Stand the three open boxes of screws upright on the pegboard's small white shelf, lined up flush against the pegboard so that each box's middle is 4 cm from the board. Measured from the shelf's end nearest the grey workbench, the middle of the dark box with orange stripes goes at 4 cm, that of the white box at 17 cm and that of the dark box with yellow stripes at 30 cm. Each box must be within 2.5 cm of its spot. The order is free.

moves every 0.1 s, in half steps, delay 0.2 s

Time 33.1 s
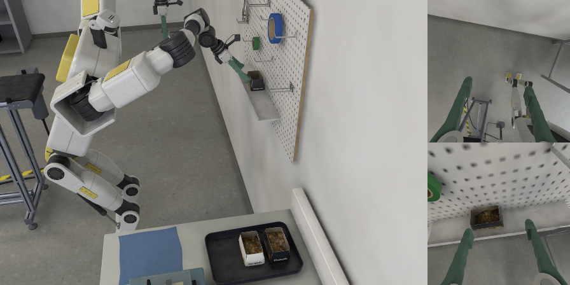C536 R531702656564576510515500401123e465635579 L434687740500600500515500401124e365604770

R486504389
R491508388e489500394
R493510388e481500396
R491508388e476508394
R492508390e474518395
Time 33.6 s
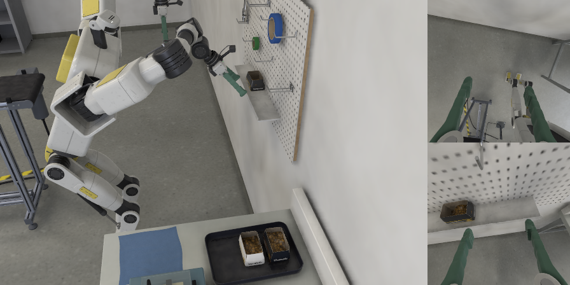C536 R525702627564576510515500401123e463632550 L434687740500600500515500401124e365604770

R492508390e468522396
R494510390e463526399
R494510390e457530400
R492510392e451534403
R490512392e448540407
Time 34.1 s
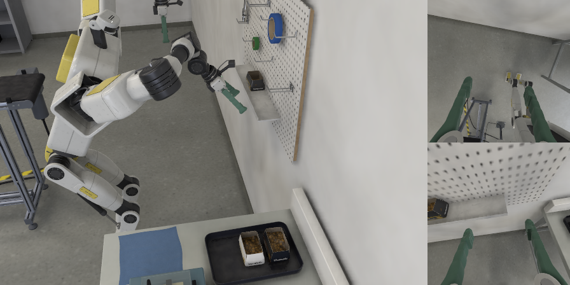C536 R523705597564577510515500401123e455636521 L434687740500600500515500401124e365604770

R488516391498500500500e442544410
R488518392e437548413
R488522392
R488524392
R487526395
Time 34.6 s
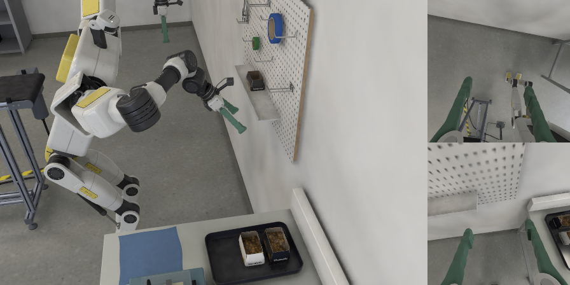C536 R520708568564577510516500401123e440648495 L434687740500600500515500401124e365604770

R487528395500500500500
R485532395
R485534395
R483536397
R483538399
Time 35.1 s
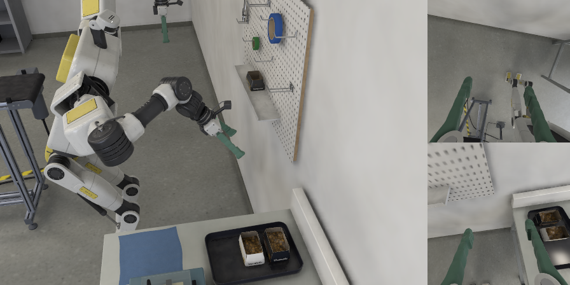C536 R516716539563577510516500401123e420665478 L434687740500600500515500401124e365604770

R481542400
R482542402
R480544402
R480546402e438540492
R480546402e444538495
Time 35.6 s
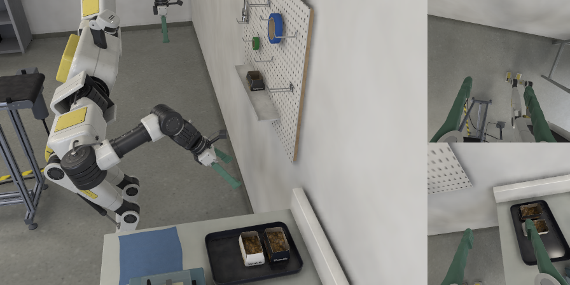C536 R512726512563577510516500401123e400678470 L434687740500600500515500401124e365604770

R480544402e453534498
R484548403
R485556407
R495562420
R506564440
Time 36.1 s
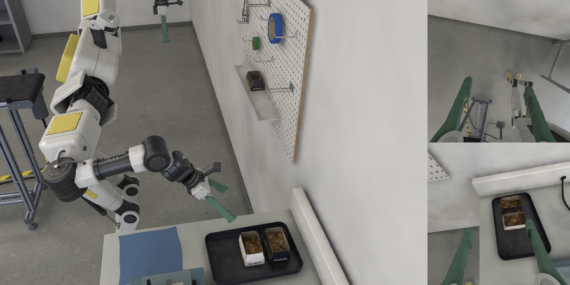C536 R506739485563577511516500401123e385687469 L434687740500600500515500401124e365604770

R514562463
R519556483
R519542495
R512528502e512504502
R509514503
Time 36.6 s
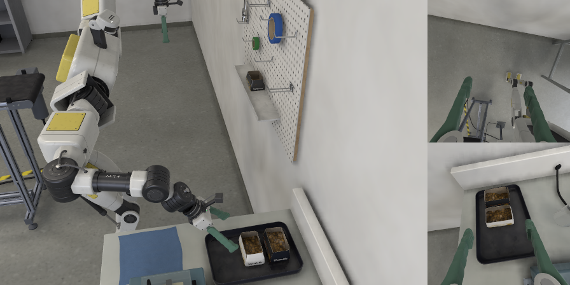C536 R508755471563577511516500401123e385687469 L434687740500600500515500401124e365604770

hold
R500504502
hold
hold
R512506502
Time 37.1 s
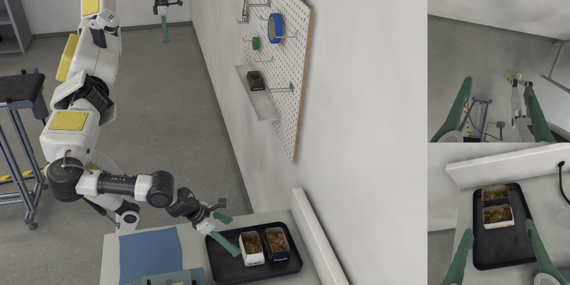C536 R510759471563577510516500401123e387687469 L434687740500600500515500401124e365604770

R527512504
R546520507500502500500
R557528511
R557534511
R550538510e561486516
